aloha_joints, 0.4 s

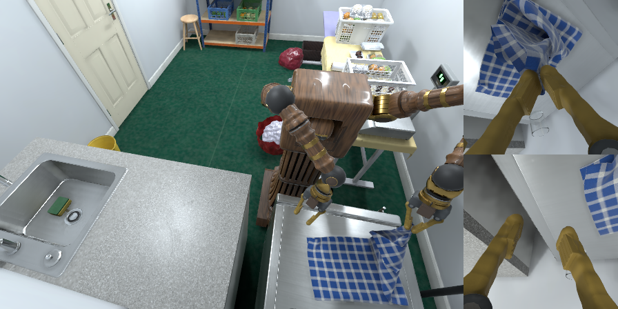R joints 130 -2 43 89 -65 -59 105, 527 -48 1011, 31 -22 -92, 57 82 0, 40. L joints 151 30 23 103 -55 -47 1, 525 276 1085, 33 2 -94, 55 81 21, 2. Torso joints 398. Camera 876 -214 1796, -58 -17 -79, -23 97 -4
[2.633, 0.519, 0.393, 1.793, -0.965, -0.825, 0.026, 0.02, 2.273, -0.034, 0.755, 1.547, -1.132, -1.029, 1.832, 0.40, 0.398]

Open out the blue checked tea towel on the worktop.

[2.662, 0.537, 0.374, 1.808, -0.989, -0.830, 0.036, 0.03, 2.113, -0.228, 0.739, 1.299, -1.116, -1.034, 1.847, 0.40, 0.398]
